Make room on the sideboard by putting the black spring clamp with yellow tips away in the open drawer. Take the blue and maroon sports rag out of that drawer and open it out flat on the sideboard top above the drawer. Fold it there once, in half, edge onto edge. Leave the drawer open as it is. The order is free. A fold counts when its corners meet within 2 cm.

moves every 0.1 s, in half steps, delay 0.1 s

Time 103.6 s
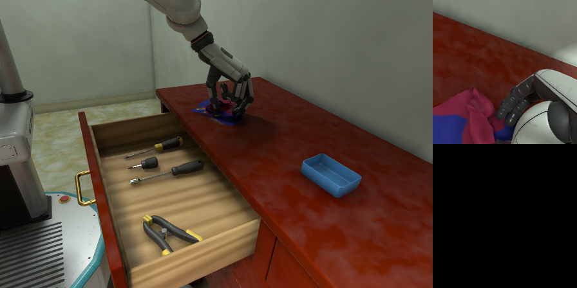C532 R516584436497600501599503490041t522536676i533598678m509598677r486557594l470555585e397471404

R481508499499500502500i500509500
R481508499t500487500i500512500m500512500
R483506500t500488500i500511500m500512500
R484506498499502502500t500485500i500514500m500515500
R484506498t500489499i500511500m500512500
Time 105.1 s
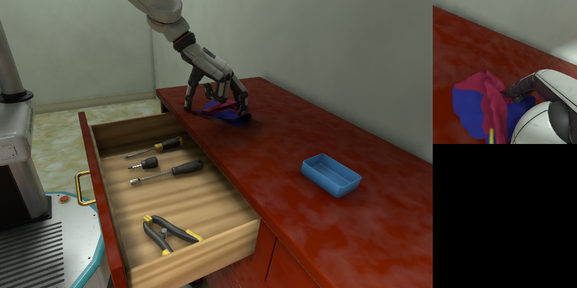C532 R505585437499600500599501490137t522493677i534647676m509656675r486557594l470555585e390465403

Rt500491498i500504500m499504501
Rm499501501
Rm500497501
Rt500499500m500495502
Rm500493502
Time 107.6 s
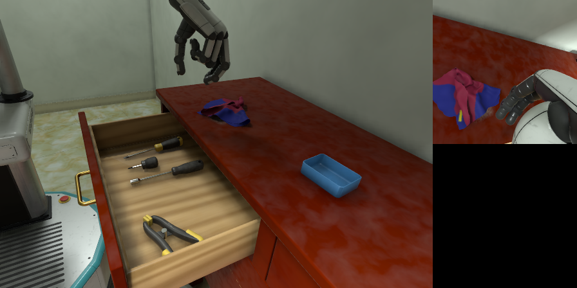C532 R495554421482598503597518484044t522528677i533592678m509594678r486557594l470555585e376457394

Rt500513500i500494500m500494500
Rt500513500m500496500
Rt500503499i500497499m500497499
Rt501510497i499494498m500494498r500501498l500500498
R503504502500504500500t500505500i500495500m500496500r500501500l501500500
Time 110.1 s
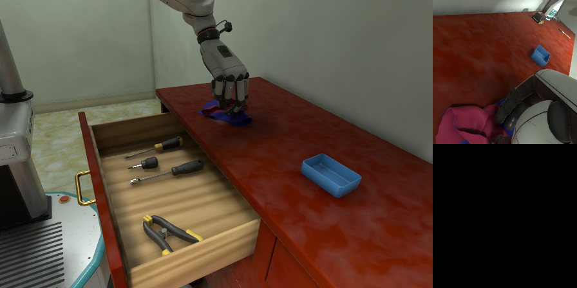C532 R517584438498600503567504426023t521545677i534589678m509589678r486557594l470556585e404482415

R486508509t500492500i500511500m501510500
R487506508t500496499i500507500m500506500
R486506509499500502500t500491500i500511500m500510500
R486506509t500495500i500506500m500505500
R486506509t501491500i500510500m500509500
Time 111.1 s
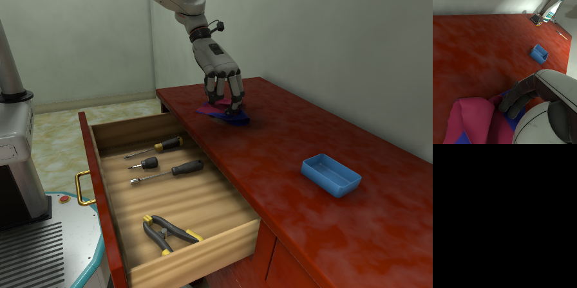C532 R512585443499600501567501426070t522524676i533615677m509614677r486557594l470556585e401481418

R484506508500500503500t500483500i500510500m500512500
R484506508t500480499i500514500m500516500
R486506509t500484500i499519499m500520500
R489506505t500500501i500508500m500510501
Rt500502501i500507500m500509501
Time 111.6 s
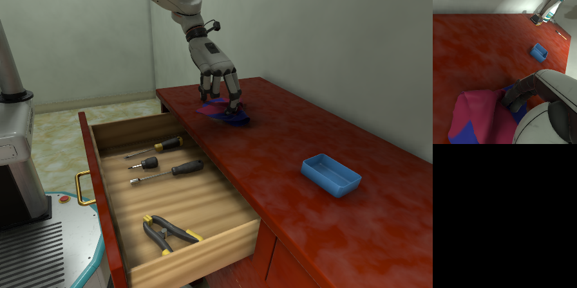C532 R509585446499600501567501426116t521498676i533637677m508635677r486557594l470556585e400480419

R497504498t500497500m500511500
Rt500492500i500502501m500513500
Rm500511500
Ri501498501m501505501
R496492495m501501501
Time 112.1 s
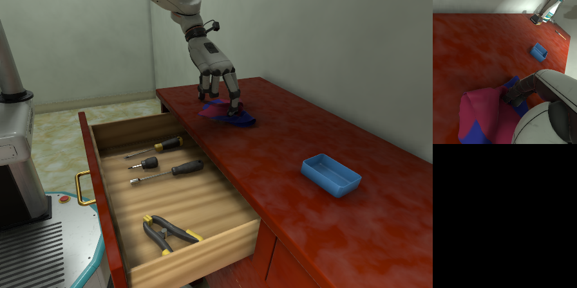C532 R509585447499600500567501426128t521495677i533640678m509647677r486557594l470556585e400480419

R496464495503498502500i501497500m500498501
R493436485505492504500t500504500i500496500m500495501
R482420467505480506500t500510500i500491500m500488501
R471424452506470509500t500511500i500489500m500488500
R466432445507468510500t500510500i500489500m500489500
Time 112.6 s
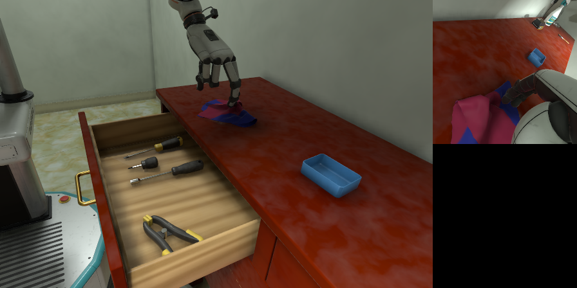C532 R506572442496600503574505433113t522502677i534632678m509639678r486557594l470556585e392469411

R467440444507468510500t500510500i500489500m500489500
R468444442507466510500t500510500i500489500m500488500
R470450446507468510500t500509500i500489500m500488500
R475458460506476509500t500509500i500489500m500488500
R483472475504486505500t500509500i500488500m500488500
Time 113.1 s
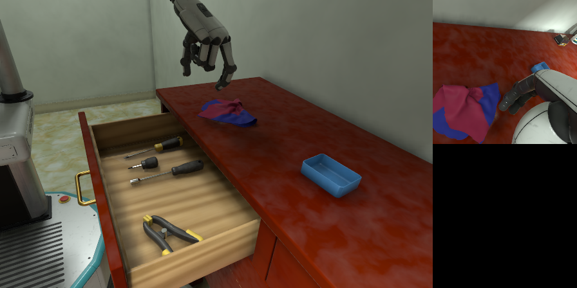C532 R497557428485599506590516459079t521516677i534613678m509620678r486557594l470556585e380459398

R491486489t500509500i500487500m500488500
Rt500509500i500487500m500487500
R498498499500500500500t500509500i500488500m500487500
Rt500510500i500493500m500487500
Rt500511500i500496500m500494500
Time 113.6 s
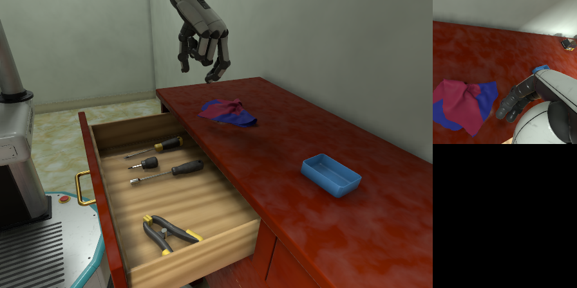C532 R496554426484598507591518463045t521531677i534594678m509600678r486557594l470556585e378458397

Rt500505500m500494500
Rt500505500
R491492491t500496500i500508500m500505500
R476480475t500490500i500514500m500513500
R457464457498502499500t500484500i500518500m500517500
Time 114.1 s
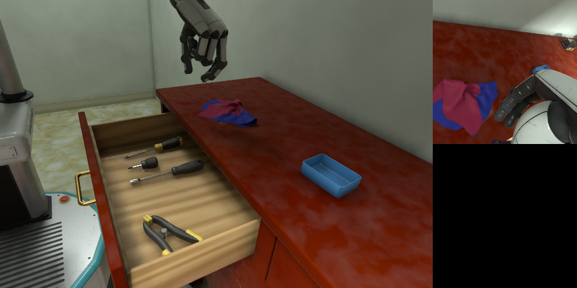C532 R495553424484598506591517463038t522537677i534596678m509596678r486557594l470556585e376456396

R441450442500504497500t500482499i500517499m500517499
R432444438t500482499i500517499m500517499
R428444435498502499500t500482500i500517500m500517500
R436450441497502500500t500482500i500517500m500517500
R451462455497502500500t500483500i499515500m500517500
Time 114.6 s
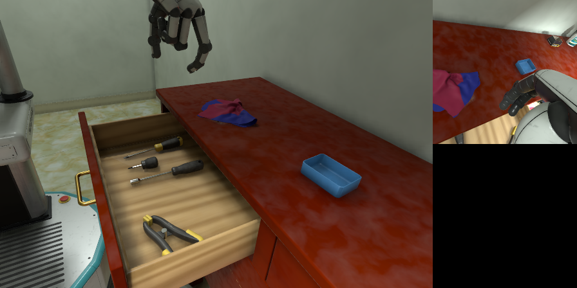C532 R480542410487599507591515461089t521512677i534622678m509622678r486557594l470556585e358451389

R468476472t500485500i499511500m500515500
R485488487i500509500
hold
hold
hold
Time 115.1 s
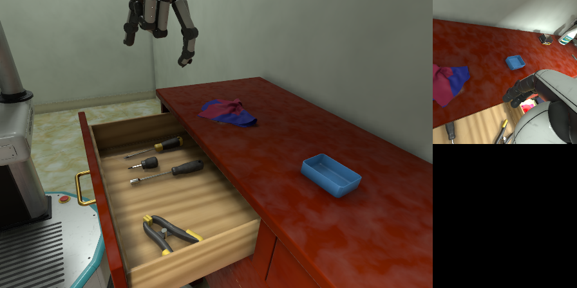C532 R473536404487599506591514460130t521491677i534642678m509642678r486557594l470556585e349449387

hold
hold
hold
hold
hold
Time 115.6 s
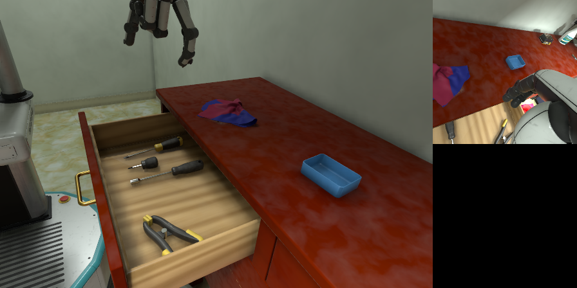C532 R473536404487599506591514460130t521491677i534642678m509642678r486557594l470556585e349449387

hold
hold
hold
hold
hold
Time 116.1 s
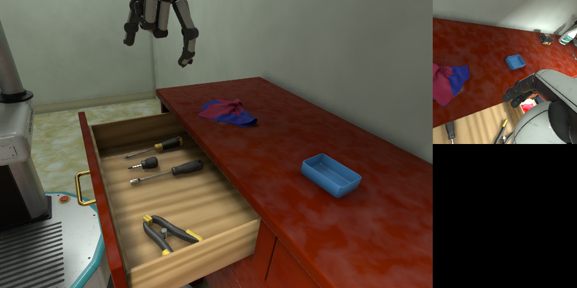C532 R473536404487599506591514460130t521491677i534642678m509642678r486557594l470556585e349449387

done
